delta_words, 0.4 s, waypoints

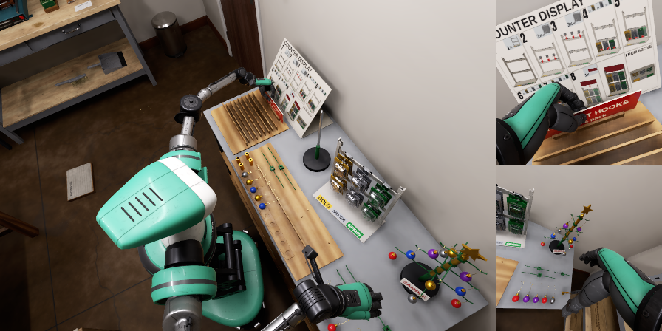R 140 868 102, 0 100 0, 99 0 12, 96, tips 15 -12 123, 21 106 124, 4 106 125, -13 107 122, -28 104 102. L -45 1214 1109, 22 93 -28, -87 6 -49, 0, tips 15 -39 124, 23 -53 125, 7 -53 125, -10 -41 57, -21 -40 52. Base. Camera 1301, -11 86 50, 99 13 0

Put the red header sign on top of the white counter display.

R right 0 L left 8 up 42 near 6t501487496i499505498m499508496r500499499l500500500
